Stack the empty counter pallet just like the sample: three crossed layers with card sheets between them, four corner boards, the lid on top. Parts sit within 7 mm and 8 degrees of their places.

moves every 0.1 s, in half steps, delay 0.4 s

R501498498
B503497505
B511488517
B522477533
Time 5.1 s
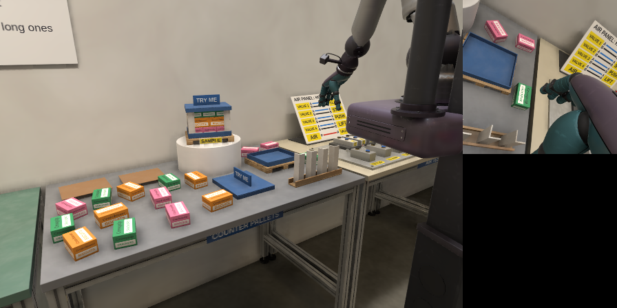C517 R593533529500600500476500597096t515488623i521606624m504606625r487607622l472604602e605410452

B533468548
B540463557
R501502504 B543460561
B541461560
R500500497 B535466553
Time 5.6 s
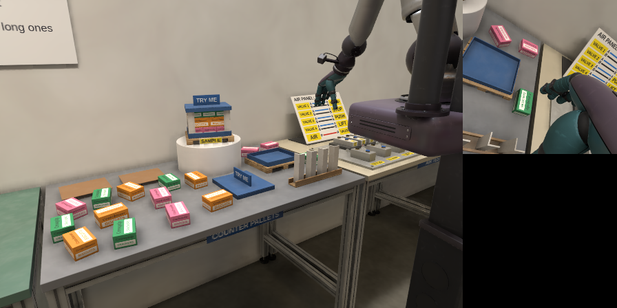C517 R590533535500600500468500595096t515488623i521606624m504606625r487607622l472604602e608410460

B527474540
B516485524
hold
hold
hold
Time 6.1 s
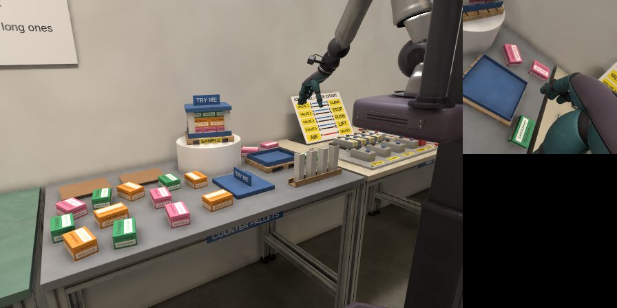C517 R579533551500600500450500587096t515488623i521606624m504606625r487607622l472604602e611410480

hold
hold
hold
hold
hold
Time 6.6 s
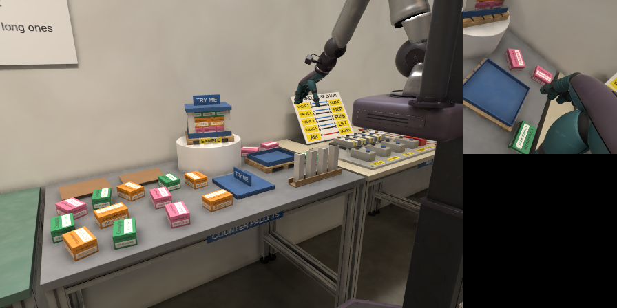C517 R577533551500600500449500586096t515488623i521606624m504606625r487607622l472604602e611410481

R503500498
R502510499e500512500
R502526499e500528500
R502544499e496546501
R503560498e484558501
R503568498e479562502
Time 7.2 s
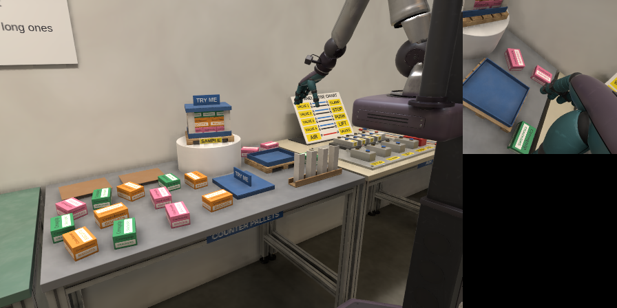C517 R577533552500600500449500586096t515488623i521606624m504606625r487607622l472604602e610410481

R502564499e487560502
R503560501e494558502
R503554501e502556499
R504556499e500558500
R503554498e502556499
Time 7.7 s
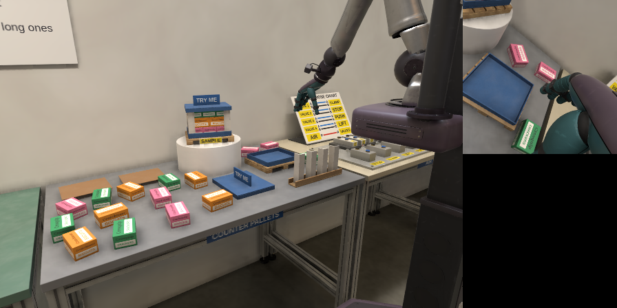C517 R577544551500600500449500586096t515488623i521606624m504606625r487607622l472604602e608421482

R502554499e502556499
R502546499e515552497
R502534499e522542497
hold
hold
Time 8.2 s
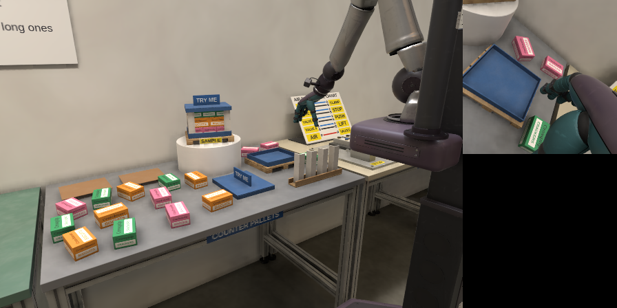C517 R577555552500600500449500586096t515488623i521606624m504606625r487607622l472604602e608432482

hold
hold
E499500
E483499
E455497
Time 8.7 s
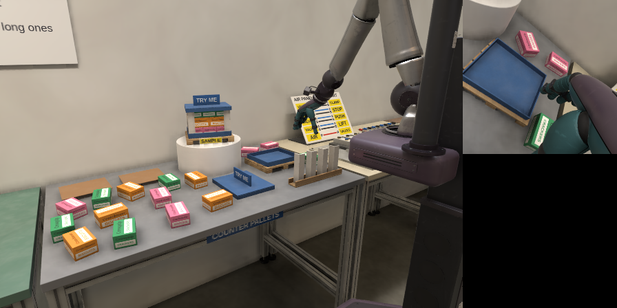C517 R577561552500600500449500586096t515488623i521606624m504606625r487607622l472604602e611437481

E421495
E396493
E390493
E404494
R503498499 E437496
hold
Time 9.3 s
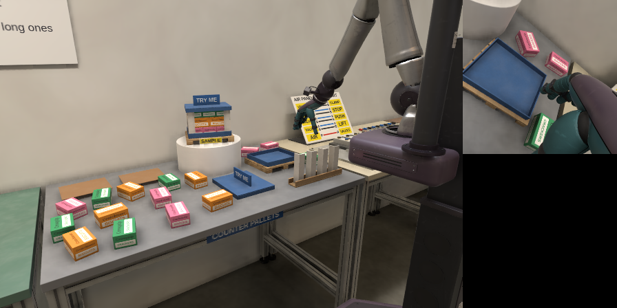C517 R577561552500600500449500586096t515488623i521606624m504606625r487607622l472604602e611437481

hold
hold
hold
hold
hold
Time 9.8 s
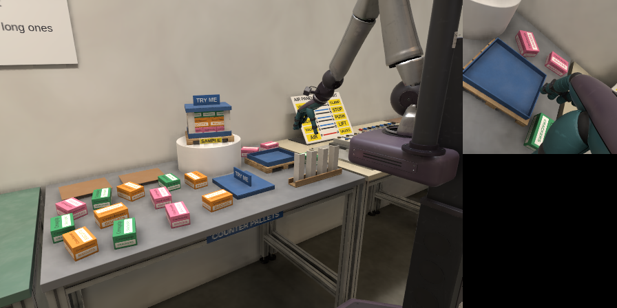C517 R577561552500600500449500586096t515488623i521606624m504606625r487607622l472604602e611437481

hold
Rr500499500
Ri501500500m501500500r500482501l500495503
Ri502500500r501452490l503467506
Ri502500500m502500500r502438461l507440489
Rr502458450l507444460
Rr501484463l502472455
Rr501498482l501495473
hold
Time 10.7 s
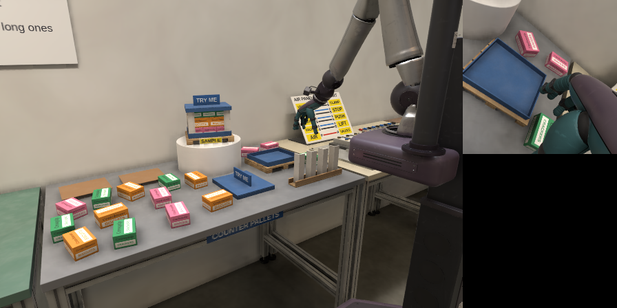C517 R577561552500600500449500586096t515488623i523605624m506606625r489546596l477553601e611437481

Rt500504501i500494501m500495500r500500495l501501495
R501500503t500511501i500492501m500489500
R499502508t500508501i501493501m500495500
R497504518t500505500i501496500m500495500
R493504529t500506501i500496500m500497500
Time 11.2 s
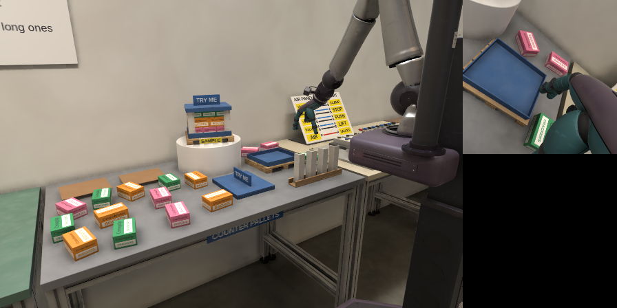C517 R577561552500600500449500586096t515489623i523604625m506605625r490540568l479538562e611437481

R487506549t500501500i500499500m500497500
R481510568500498500500
R474514587
R468514601500496500500
R464516611
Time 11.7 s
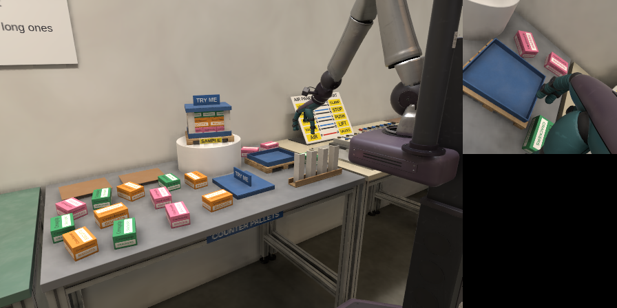C517 R576562556500600500449500586080t515500625i524595626m506595625r490540566l479539559e610438485

R463516614502496501500
R463516614502496501500
R466516613502494501500
R466516611
R464516611502494501500
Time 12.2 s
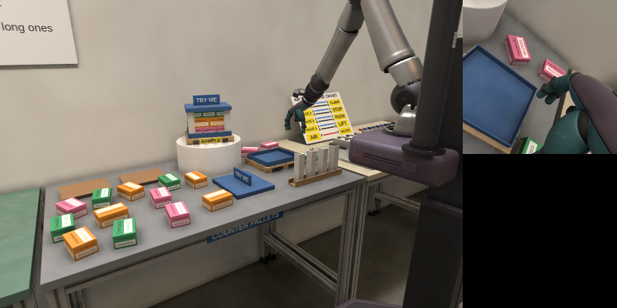C517 R570565576501600499447501585082t515498624i524596626m506595625r490540566l479539559e602446500

R463516610
R464516613501496503500
R464518613502496501500e467590566
R464520613502496501500
R466522613502494501500
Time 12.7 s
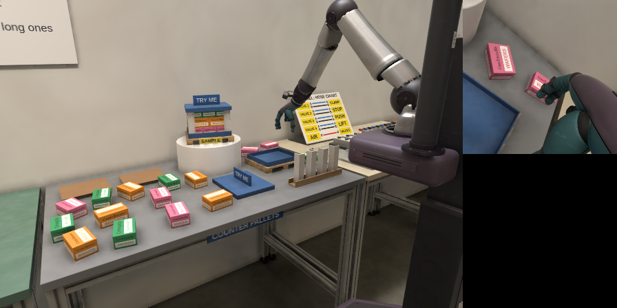C517 R562569599500600500444500583082t515498624i524596626m506595625r490540566l479539559e590460511

R466520611
R470526607
R472532597501496503500
R480546572
R487556544
